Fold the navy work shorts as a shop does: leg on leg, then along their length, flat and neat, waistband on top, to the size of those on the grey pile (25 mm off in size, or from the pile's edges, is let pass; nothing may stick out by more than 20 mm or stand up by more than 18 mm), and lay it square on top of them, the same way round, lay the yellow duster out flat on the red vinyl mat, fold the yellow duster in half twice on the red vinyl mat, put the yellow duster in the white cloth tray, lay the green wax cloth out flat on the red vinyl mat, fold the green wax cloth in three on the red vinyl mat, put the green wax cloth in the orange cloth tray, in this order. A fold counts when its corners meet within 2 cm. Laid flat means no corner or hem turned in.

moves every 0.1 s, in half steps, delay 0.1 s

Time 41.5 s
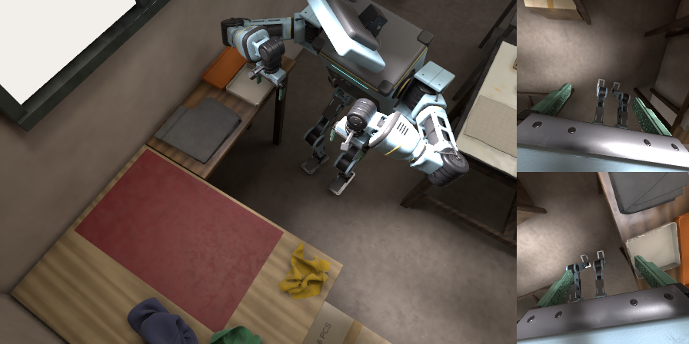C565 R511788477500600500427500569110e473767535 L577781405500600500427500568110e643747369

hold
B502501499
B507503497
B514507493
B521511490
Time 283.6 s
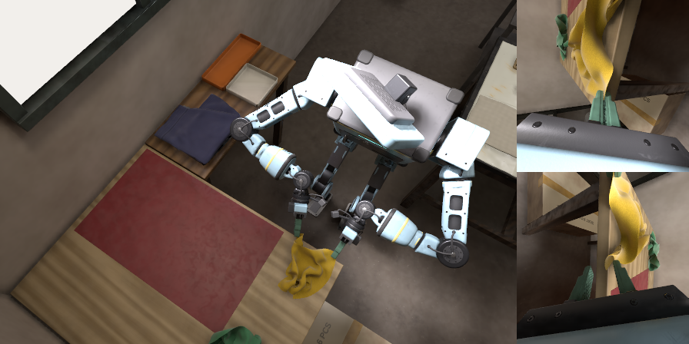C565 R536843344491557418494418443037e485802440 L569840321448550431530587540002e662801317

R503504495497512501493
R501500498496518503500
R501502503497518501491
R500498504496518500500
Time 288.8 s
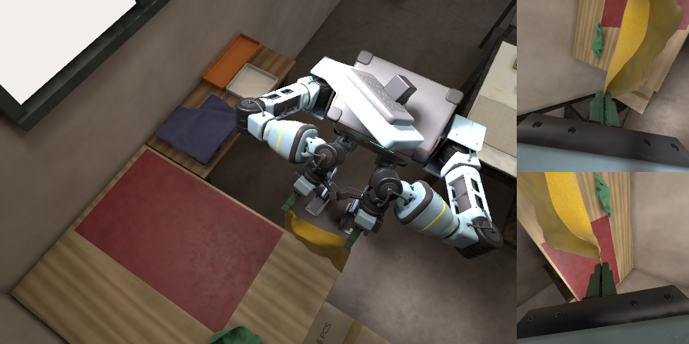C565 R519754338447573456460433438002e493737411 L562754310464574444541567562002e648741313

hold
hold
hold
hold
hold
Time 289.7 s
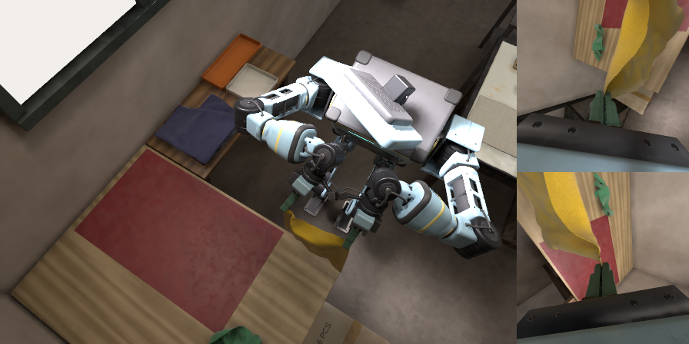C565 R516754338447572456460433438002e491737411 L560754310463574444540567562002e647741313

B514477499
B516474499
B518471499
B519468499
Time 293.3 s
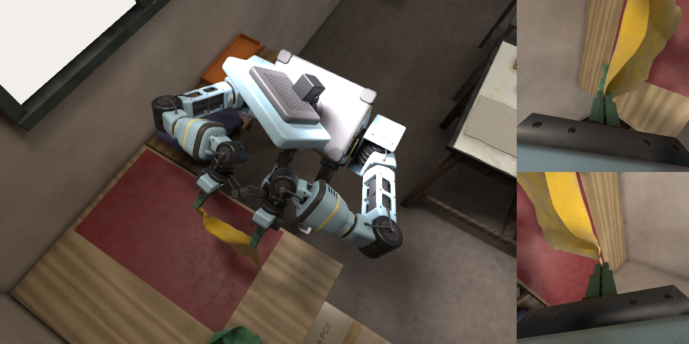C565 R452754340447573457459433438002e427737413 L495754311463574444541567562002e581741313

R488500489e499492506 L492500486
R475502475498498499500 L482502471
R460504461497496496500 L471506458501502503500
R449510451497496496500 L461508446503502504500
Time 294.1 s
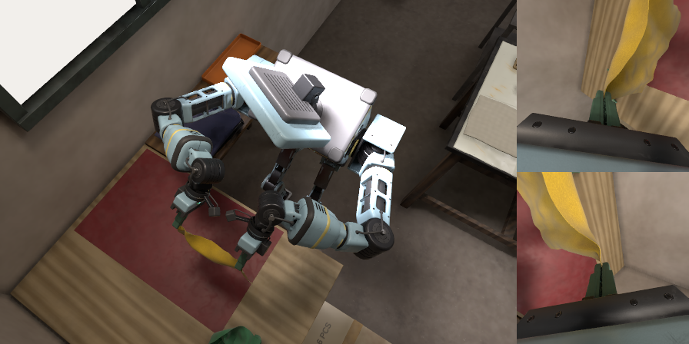C565 R436757325452574453459434437002e426741413 L484757294460575447541566563002e577745313

R454524442495494497500 L459524443502502505500
R457532442497494496500 L461530442502502505500
R461534442497496496500 L462534445
R463538443497498498500 L464538446
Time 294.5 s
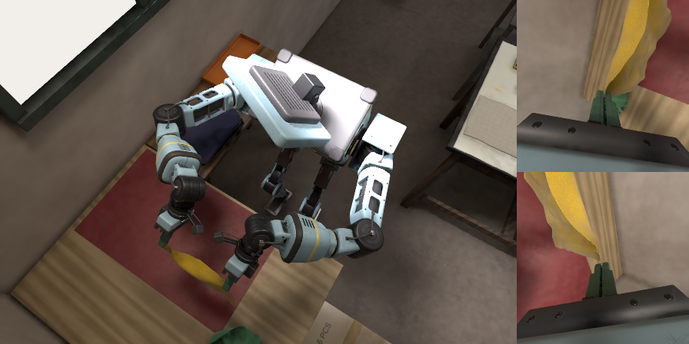C565 R427763312455574450460434437002e427745410 L475763281457574448540567563002e571749314

R466546446497498498500 L465544448
R469552453498496499500 L471550454
R478558465498496499500 L478560465
R491562479497496498500e497528498 L488564480e497528498
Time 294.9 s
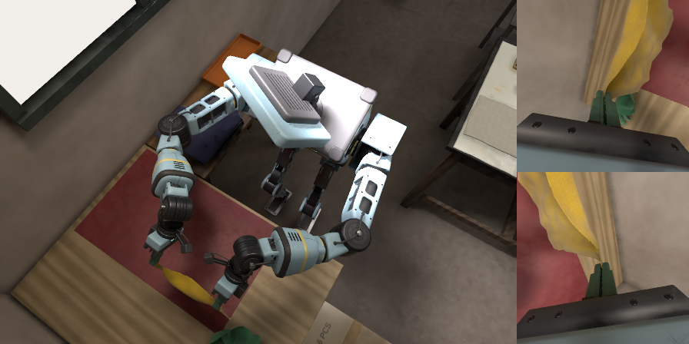C565 R419773301457574448461433437002e430751404 L468773270457574448540567563002e564754316

R509554512496496495500 L508554514
R527542545496494495500 L527540542497500501500
R538532560496494495500 L537532557
R539536558496496495500 L538536560499500502500
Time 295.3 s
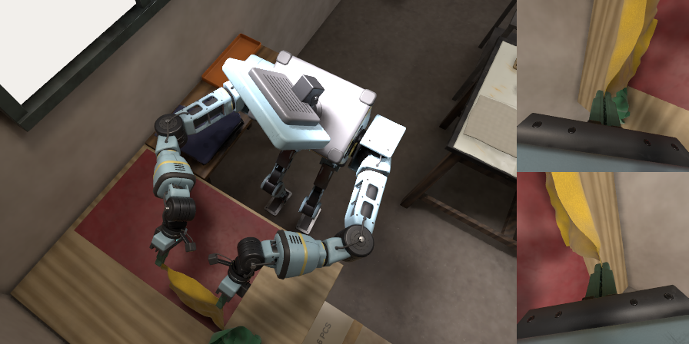C565 R422784306461573444461432438002e426757408 L471784275457573447540568562002e568760314

R536540554 L536542554499500502500
R535546552498498499500 L535546552
R533550551 L535550552500500500500e536522493
R532550550499500502500 L532548550499500502500
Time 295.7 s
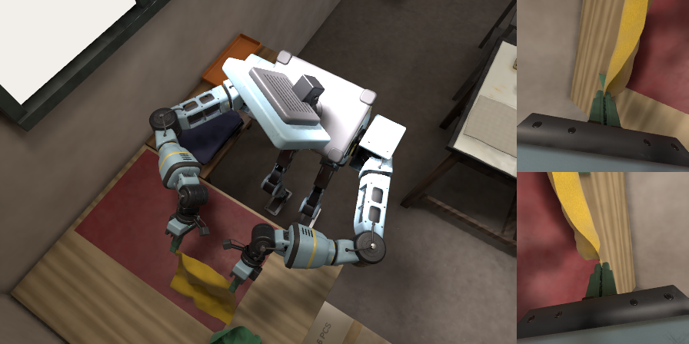C565 R430794318463572441462431439002e419763419 L479793287456572447539569561002e578766311

R533554548 L530552549497500501500
R531556547500500500500 L531556547
R531552547497500501500 L531554547499500502500
R531554547 L531554547499500502500
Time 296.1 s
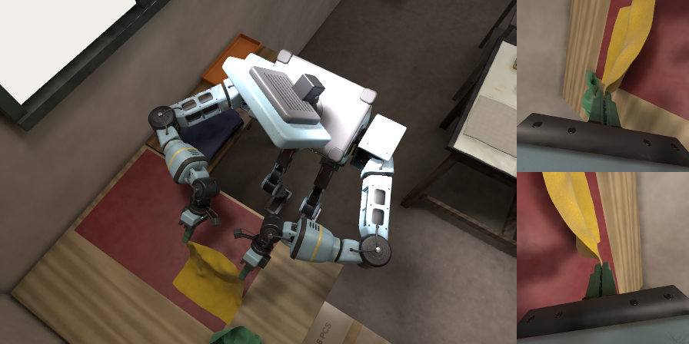C565 R437805328462571441462430440002e416768425 L486804298455571445538570560002e584772310

R531554547e494522519 L530554549
R529554546499500502500 L529552546497500501500
R530556549 L529554546e514528503
R530554549497500501500 L529554546497500501500
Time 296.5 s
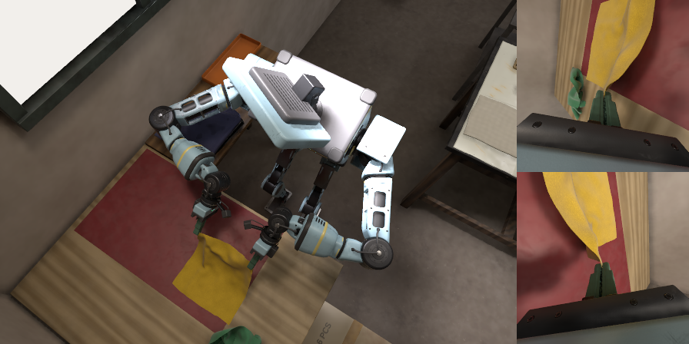C565 R444817339462570440463428441002e414774430 L492817308454569444537572559002e589779310

R531552547 L529554546
R531554547499500502500 L531556547
R531550547499500502500 L531550547499500502500
R532546550497502501500 L533548551497500501500
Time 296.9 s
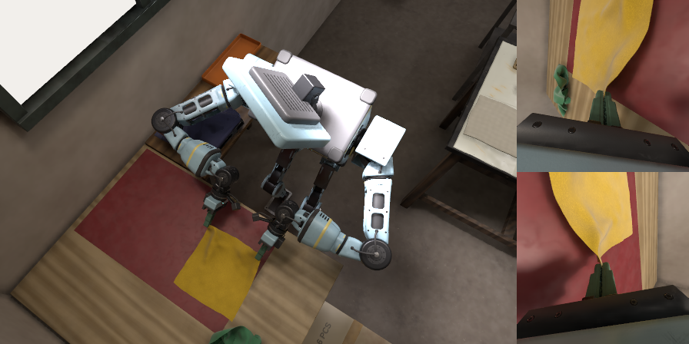C565 R450829350461568438464427442002e414782434 L499828319454569443537573558002e591787312

R534544554497500501500e505530512 L534542554497500501500e506532510
R534538554499500502500 L534538554497500501500
R529526546499500502500 L528528543
R523516533 L521516532
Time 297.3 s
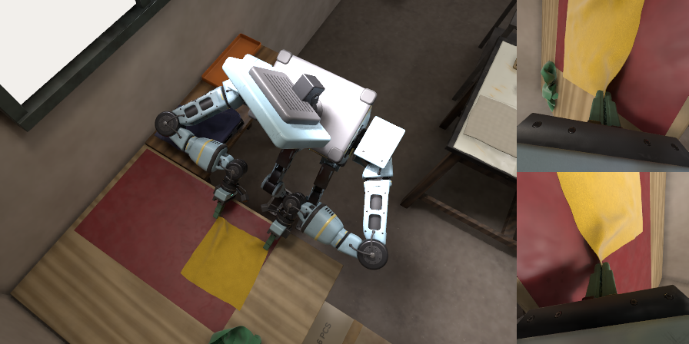C565 R458837361460567437464426443002e415789437 L506837330453567442536574557002e593794314

R511508518 L513506518500500500500
R504502505
hold
hold
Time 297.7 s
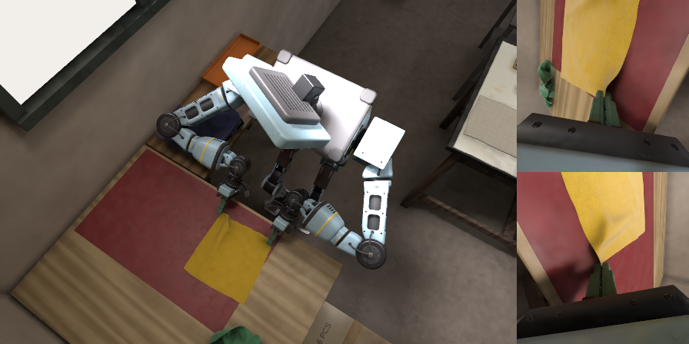C565 R460839365460567437465426443002e416792438 L509838334453567442536574557002e593797316

R496500503501504498500 L497500501
R493500508505506496500 L495500504500502500500
R490502513507510495500 L493502505
R488500516508512493500 L492502507503504499500
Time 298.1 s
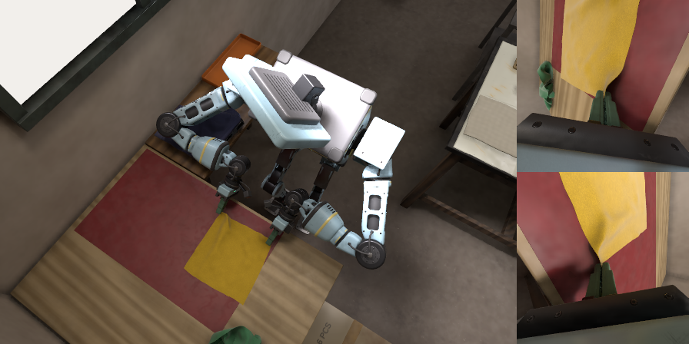C565 R459839366460569440461428443002e416792438 L508839334453567442537574556002e593797316

R490502517508514493500 L491500509
R488502516508514493500 L491498509503504499500
R488502518508514493500 L491500509501504498500
R488500518508514493500 L492500507501504498500e489492499
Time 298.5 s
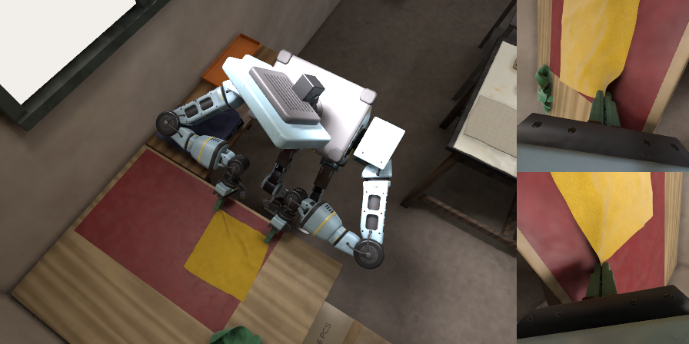C565 R456839369457575449452433443002e415791439 L506839336452568445539573557002e591797316

R491502516508512493500 L493500505
R494502510505508496500 L495500504503502499500
R497500505503504499500
hold
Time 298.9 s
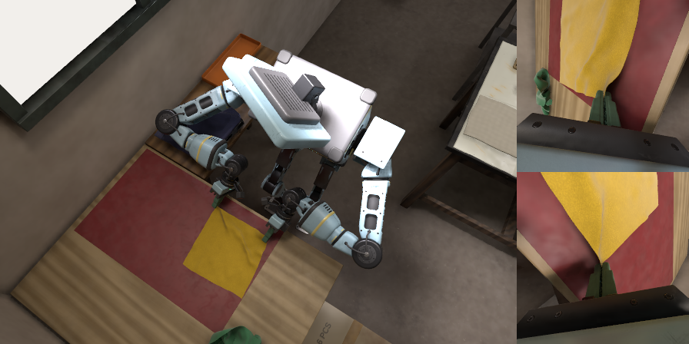C565 R455839372457578456445438444002e415791440 L505839337451569447540572557002e589796316

hold
hold
L503500504501498498500
L507500508503496495500
L511500513507492492500
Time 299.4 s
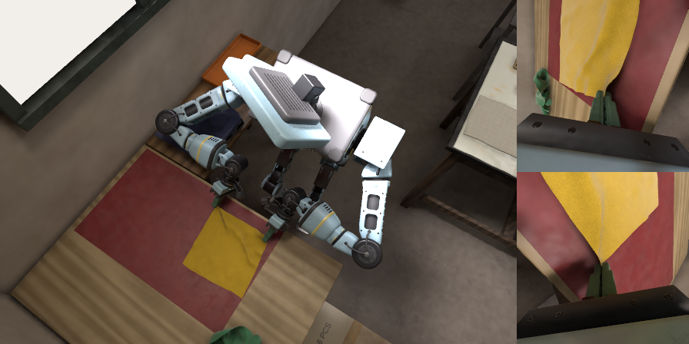C565 R455839372456578456445438444002e415791440 L505839337452570447540571557002e589796316

L512502516508490491500
L511502513507492492500
L509502509506494494500
hold
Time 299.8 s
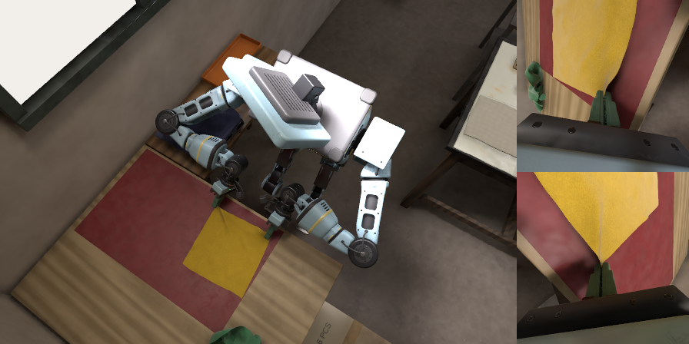C565 R455839372456578456445438444002e415791440 L507839340459575448541566563002e586798317

L502500501501500498500
hold
L500498500
R498500499501500498514 L498498499500500500508
